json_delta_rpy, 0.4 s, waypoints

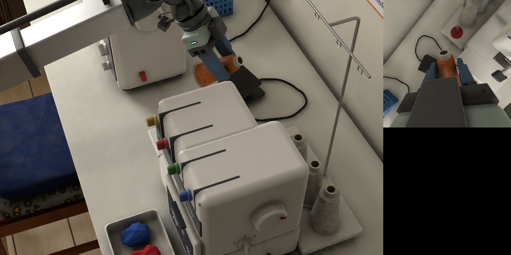R 666 -683 196, 6 -49 -87, -99 -12 0, 49. Camera -213 -1041 1119, 57 29 -76, 42 -91 -3

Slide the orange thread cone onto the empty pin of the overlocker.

{"arm": {"position": {"x": -2.8, "y": -57.0, "z": 3.3}, "rotation": {"roll": -14.7, "pitch": 0.7, "yaw": -19.4}, "grip": 0.42}}
